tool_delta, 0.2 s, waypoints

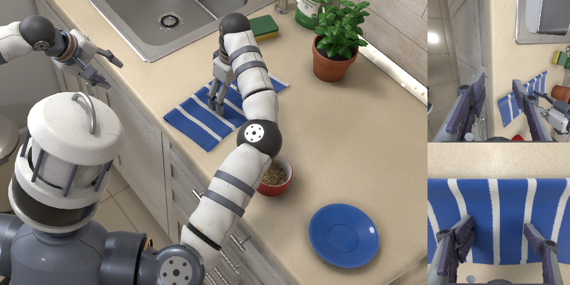R 74 1032 885, 0 100 0, 69 0 72, 80. L -214 934 874, 46 82 35, 65 -57 49, 45. Camera 1048, 3 81 59, 100 -4 0

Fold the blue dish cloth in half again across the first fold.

R501494502500499515499 L500500500
